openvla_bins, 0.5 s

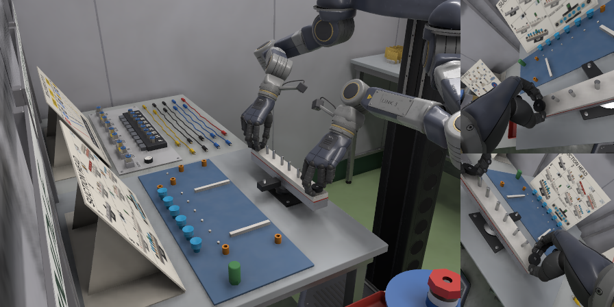R 90 -30 1258, 3 90 44, -65 35 -67, 24, tips 15 27 125, 24 67 126, 6 65 126, -10 40 66, -22 39 60. L 215 81 1028, 4 89 45, 78 -31 55, 29, tips 15 -26 124, 24 -66 125, 6 -74 125, -10 -40 66, -21 -39 60. Base. Camera 625, -3 -89 -45

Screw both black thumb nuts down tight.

128 128 129 128 133 130 16 130 149 121 127 114 124 127 116 124 128 128 124 128 128 126 128 128 128 128 134 131 25 129 120 127 128 132 127 128 132 127 128 127 125 128 128 126 128 128 128
